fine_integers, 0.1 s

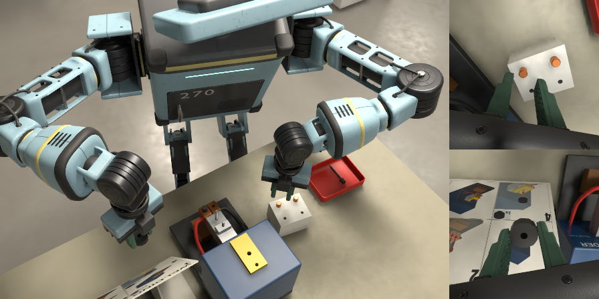R 513 -240 252, 0 -1 -100, -58 81 -1, 33. L 395 114 119, 0 0 -100, 42 91 0, 28. Base. Camera 966 -173 1091, -60 14 -79, 21 98 2
51297,-24041,25151,9633,-29885,95,3279,39484,11421,11914,-6815,-30664,43,2768,0,0,0

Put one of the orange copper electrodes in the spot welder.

51295,-24038,25156,9631,-29885,96,2366,39498,11391,11432,-6814,-30669,40,2768,1,1,0
